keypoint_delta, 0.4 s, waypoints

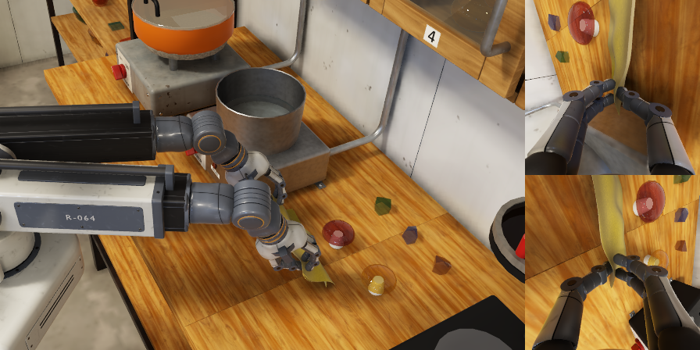R 127 892 754, 44 87 25, 86 -48 18, 0, tips 0 -6 146, 12 9 147, -12 10 147. L 79 890 935, 59 80 14, -76 60 -23, 0, tips 0 12 145, 12 -4 147, -12 -2 146. Camera 967, 4 66 75, 100 -6 0

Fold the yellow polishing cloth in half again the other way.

R473538479478503518480506518t500518491i500487494m500487494 L468539494490507495492509496t500484492i500514493m500511494
